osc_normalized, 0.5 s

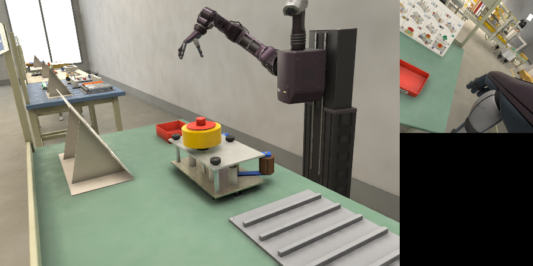R 486 -205 331, 0 0 -100, 100 0 0, 81, tips 13 -10 103, 18 89 104, 3 89 105, -11 90 102, -24 88 86. Base. Camera 740 1341 445, -16 -94 -30, -98 19 -7

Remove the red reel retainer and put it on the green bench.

[0.002, -0.002, 0.265, 0.000, 0.000, 0.000, -1.00, 0.000, 0.000, 0.000, 0.000, 0.000, 0.000, 0.000, 0.000, 0.000, 0.000, 0.000, 0.000, 0.000, 0.000, 0.000, 0.000, 0.000, 0.000]
